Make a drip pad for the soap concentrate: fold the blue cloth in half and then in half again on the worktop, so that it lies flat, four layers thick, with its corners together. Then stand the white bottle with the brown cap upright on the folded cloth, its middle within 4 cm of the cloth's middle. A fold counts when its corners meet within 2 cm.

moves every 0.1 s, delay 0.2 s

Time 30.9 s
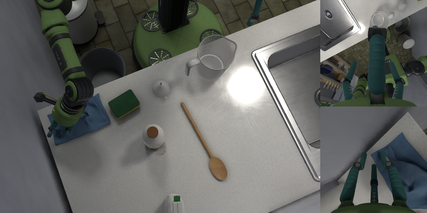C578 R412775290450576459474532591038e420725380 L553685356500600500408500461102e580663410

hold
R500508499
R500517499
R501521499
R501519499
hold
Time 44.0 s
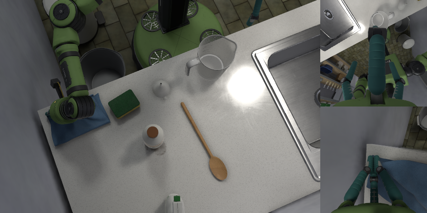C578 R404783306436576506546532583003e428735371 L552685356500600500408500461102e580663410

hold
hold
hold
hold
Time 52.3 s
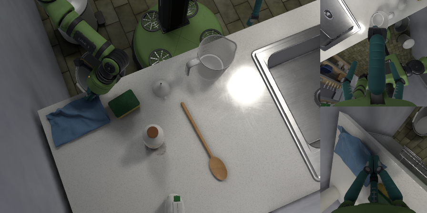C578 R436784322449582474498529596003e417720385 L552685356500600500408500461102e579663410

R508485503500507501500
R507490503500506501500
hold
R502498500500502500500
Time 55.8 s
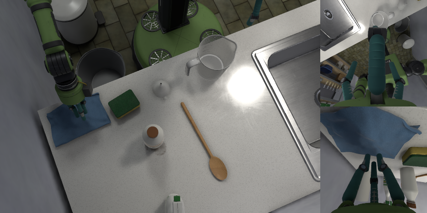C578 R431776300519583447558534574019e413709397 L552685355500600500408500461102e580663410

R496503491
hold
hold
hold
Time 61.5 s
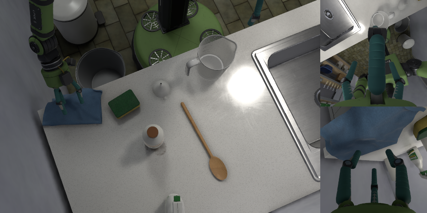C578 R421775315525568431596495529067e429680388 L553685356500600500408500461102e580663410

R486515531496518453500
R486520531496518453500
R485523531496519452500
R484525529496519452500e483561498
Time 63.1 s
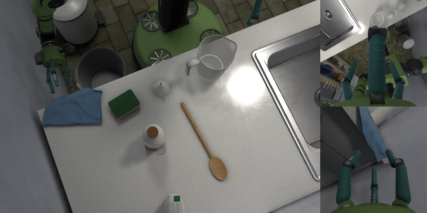C578 R407796334528500404500400500067e415730391 L553685356500600500408500461102e580663410

R503504481
R505504475
R506503475
R507501477
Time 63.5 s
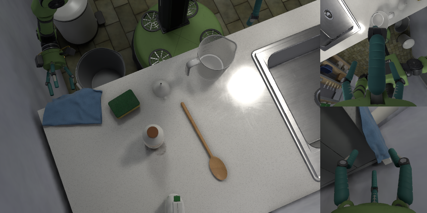C578 R408797328528500404500400500080e416731391 L552685356500600500408500461102e580663410

R506501479500500500500
R505500485
hold
hold
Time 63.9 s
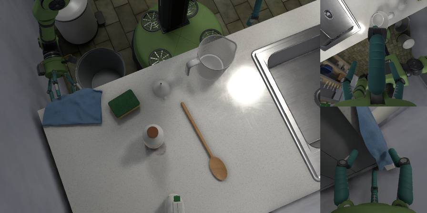C578 R409797322528500404500400500080e416732390 L552685356500600500408500461102e580663410

hold
hold
R498493500500500500487
R497487500
R496481501
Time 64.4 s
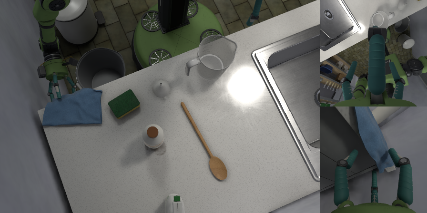C578 R410797322528500404500400500079e416732390 L552685356500600500408500461102e580663410

R496480501
R496479501
R496480500
R498486500
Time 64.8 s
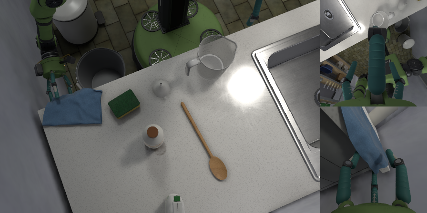C578 R408791322528500404500400500067e415726390 L553685356500600500408500461102e580663410

hold
hold
hold
hold
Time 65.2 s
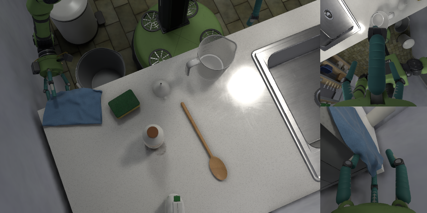C578 R408787322528500404500400500067e415722390 L552685356500600500408500461102e580663410

R495500500500500499466
R491500500
R487500499
R486500499
hold
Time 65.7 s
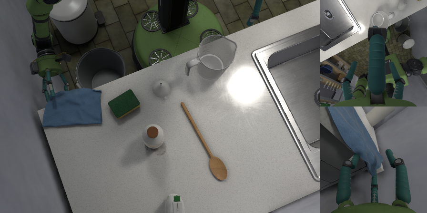C578 R406787322529500404499400500067e415723390 L553685356500600500408500461102e580663410

R494500500499500500500
hold
hold
R500500500500500500500
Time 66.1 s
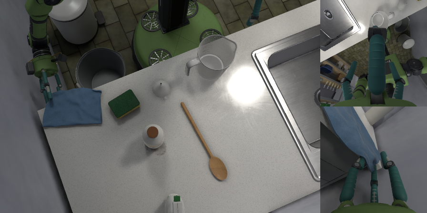C578 R403787322529499404500400501033e415725390 L552685356500600500408500461102e580663410

hold
hold
R500500500
hold
hold
R500500500500500500467
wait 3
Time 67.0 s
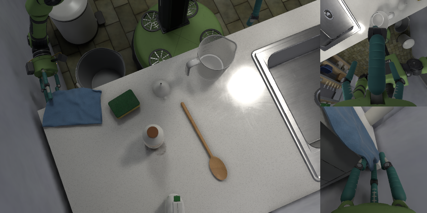C578 R403787322529499404500400501024e415725390 L552685356500600500408500461102e580663410

hold
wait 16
R501493500495498511500
R504485500490497523500
R507477500485496534500
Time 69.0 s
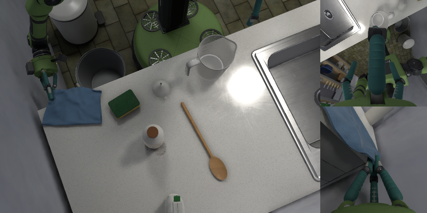C578 R403787322529499404501400501004e415725390 L552685356500600500408500461102e580663410

R510475500482497538500
R513474500481498540500
R516475500481500541500
R518476500481502541500
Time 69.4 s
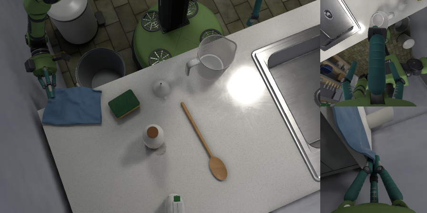C578 R405780322533495406534407516004e415720390 L552685356500600500408500461102e580663410

R521479500482504542500
R523482501483506542500
R525484501485508542500
R526487501487509542500
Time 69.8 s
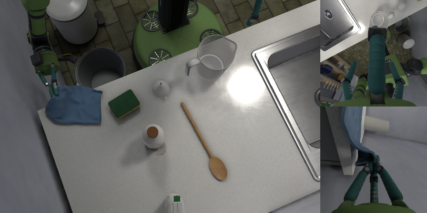C578 R411773322534491406571437531004e415713391 L552685356500600500408500461102e580663410

R527490500488511542500
R528493500490512543500
R529497500493513543500
R528499501495513543500
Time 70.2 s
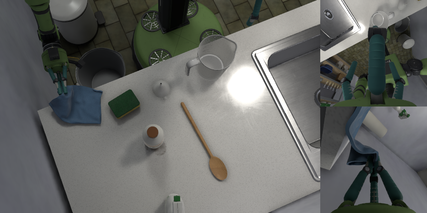C578 R419769322527491404594480528004e416706391 L552685356500600500408500461102e580663410

R527503501498513543500
R526505501500513544500
R525508500503513544500
R524511501505513544500
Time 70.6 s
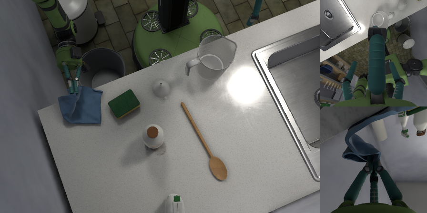C578 R429769322513497401594533512004e416702392 L553685356500600500408500461102e580663410

R522513501508512543500
R520516501510511543500
R518517500513509543500
R515520500515507543500
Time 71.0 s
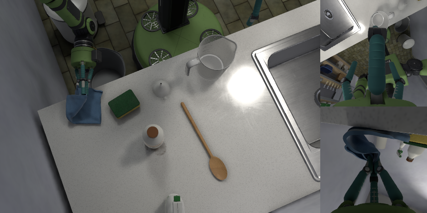C578 R436772322500505400573568504004e416703391 L552685356500600500408500461102e580663410

R512520500516505541500
R509519501516504537500
R506516501514502531500
R504511501510501520500
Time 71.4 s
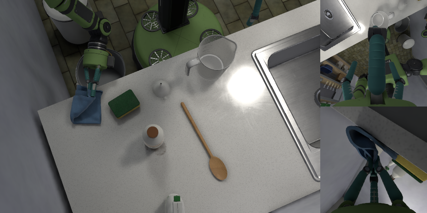C578 R441778322486518403535593512004e416708389 L552685356500600500408500461102e580663410

hold
R501502500502500504500
hold
hold
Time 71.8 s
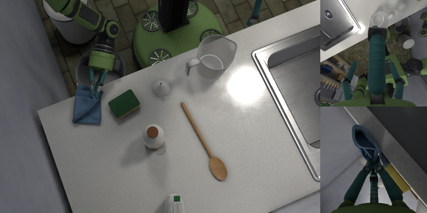C578 R442782323480524405514597522004e416710389 L552685355500600500408500461102e580663410

hold
hold
hold
hold
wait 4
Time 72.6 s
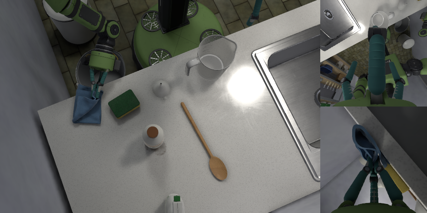C578 R442782323480524405514597522004e416710389 L553685356500600500408500461102e580663410

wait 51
R503497500
R506495500
R506495500
hold
R502499499
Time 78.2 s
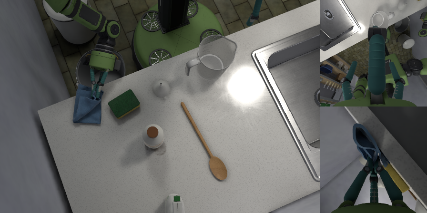C578 R443781323480524405513597522004e416710389 L552685355500600500408500461102e580663410

hold
hold
hold
R500500500500500500512
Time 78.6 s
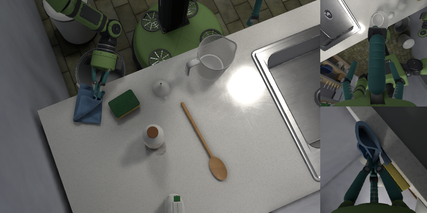C578 R444780322480524405514597522004e416710389 L552685355500600500408500461102e580663410

hold
hold
hold
hold
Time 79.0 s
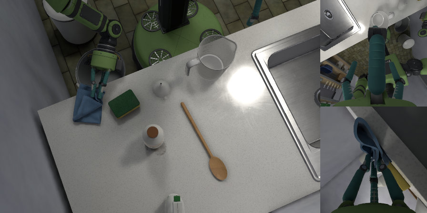C578 R444780322480524405514597522016e416710389 L552685356500600500408500461102e580663410

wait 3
R503499506500498500500
R506497511500497500500
R509496517500495500500
R510495519500494500500
R509496521500492500500
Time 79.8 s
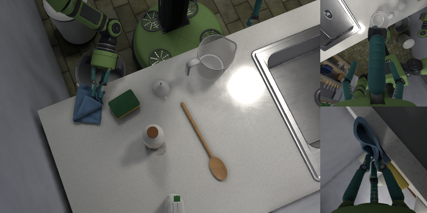C578 R445780324482524405513597522016e416708389 L552685355500600500408500461102e580663410

R509495522500491500500
R506494523500491500500
R505494522500491500500
R502495516
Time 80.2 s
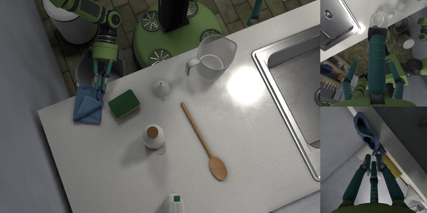C578 R448778331490524404511597523016e417704389 L552685356500600500408500461102e580663410

hold
hold
R500500500
hold
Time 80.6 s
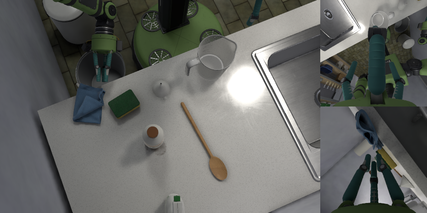C578 R449777336496525403510597524016e418701389 L552685356500600500408500461102e580663410

hold
R490492491507497502540e508468507
R481484483515495504540
R473478477520493506540
R474480477520494506532
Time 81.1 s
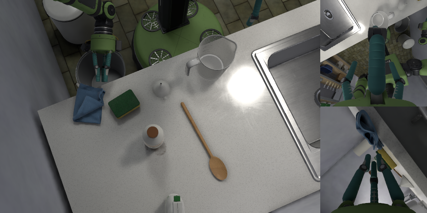C578 R446775334498530405507595530031e420694391 L552685355500600500408500461102e580663410

R481491478514496505500
R487504478
R493514480
R495516481
